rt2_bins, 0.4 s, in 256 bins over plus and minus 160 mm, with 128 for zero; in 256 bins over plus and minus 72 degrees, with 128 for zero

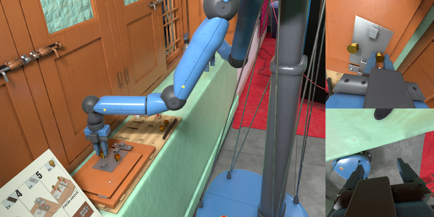R 379 -481 133, 0 0 -100, 0 -100 0, 94. L 526 427 72, 0 0 -100, 96 27 0, 24. Base. Camera -230 1166 791, 45 -76 -47, -88 -47 -9

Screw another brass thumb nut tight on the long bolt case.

0 128 128 128 128 128 128 0 128 128 128 128 128 37 255 128 128 128
